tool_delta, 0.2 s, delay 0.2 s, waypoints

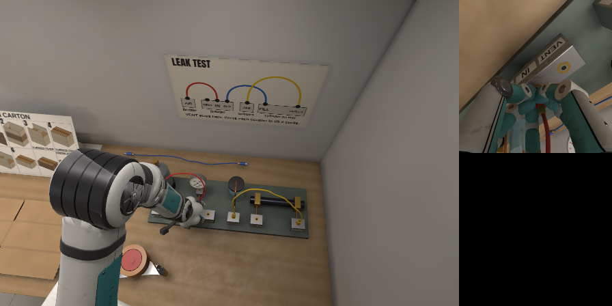R -137 979 337, 7 96 27, 23 -28 93, 12, tips 0 -11 143, 7 -2 141, 12 9 144, -13 9 144, -7 -2 140. Base. Camera 1069, 0 85 53, 100 0 0

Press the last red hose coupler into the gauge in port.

R499500500520500500488t500506497i494502496m489492493r512492493l505501497 B501499500
